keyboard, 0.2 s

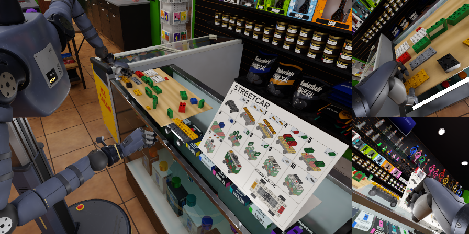R -78 600 695, 77 50 39, 45 -86 23, 0, tips 21 44 80, 18 47 124, 6 43 74, -10 40 66, -22 39 60. L -317 668 1354, 2 100 1, -85 2 -52, 23, tips 16 -21 106, 16 -74 108, 6 -44 74, -10 -40 66, -21 -39 60. Base. Camera 674, 0 58 82, 100 0 0

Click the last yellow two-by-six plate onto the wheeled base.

L> f3
